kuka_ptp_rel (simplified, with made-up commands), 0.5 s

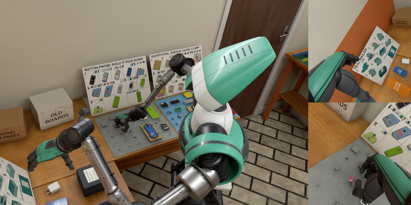R joints 59 68 -107 105 13 -54 122, 404 -353 841, 8 9 -99, 76 -65 0, 8, tips 18 30 106, 18 64 108, 7 43 74, -9 40 66, -21 39 60. L joints 63 41 -23 99 48 -106 24, 530 276 1293, 0 0 -100, -100 0 0, 96, tips 15 12 123, 21 -106 124, 4 -106 125, -13 -107 122, -28 -104 102. Torso joints 407. Base. Camera 237 854 2098, 0 -76 -64, -99 -9 11

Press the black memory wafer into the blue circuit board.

R: PTP_REL {A1 4.39, A2 3.10, A3 -4.96, A4 -2.27, A5 -3.85, A6 17.78, A7 -13.10}
R: GRIP(8.6)
L: PTP_REL {A1 0.17, A2 -0.03, A3 0.00, A4 -0.06, A5 0.03, A6 -0.12, A7 -0.02}
SET_torso({t1 -1.0})
